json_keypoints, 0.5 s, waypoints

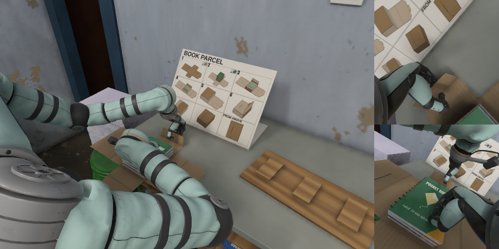R 390 68 853, -5 31 -95, 99 17 1, 0, tips 17 32 86, 17 41 87, 6 38 52. L 552 104 837, -27 -5 -96, -95 -16 27, 18, tips 13 -13 90, 16 -50 87, 5 -37 62. Base. Camera 73 -474 1433, 56 60 -58, 73 -68 0
{"right": {"points": [395.6, 30.8, 967.2, 380.3, 66.1, 853.1, 400.0, 69.4, 853.2], "thumb": [16.6, 31.7, 85.9], "index": [16.9, 41.5, 86.9], "middle": [5.5, 37.8, 52.3]}, "left": {"points": [583.7, 110.1, 952.7, 533.7, 101.4, 842.3, 569.4, 107.5, 832.1], "thumb": [13.2, -13.2, 90.2], "index": [15.7, -50.3, 86.9], "middle": [5.3, -36.5, 61.8]}, "base": [0.0, 0.0, 0.000]}

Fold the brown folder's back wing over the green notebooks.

{"right": {"points": [397.4, 31.1, 952.2, 381.5, 65.8, 838.0, 401.4, 69.1, 838.0], "thumb": [15.6, 38.3, 86.1], "index": [17.3, 38.1, 86.9]}, "left": {"points": [586.7, 110.0, 952.0, 531.8, 100.9, 843.4, 573.8, 108.0, 830.7], "thumb": [13.2, -13.1, 90.2], "index": [13.4, -64.7, 91.0], "middle": [5.2, -36.2, 61.9]}, "base": [0.1, 0.3, 0.000]}
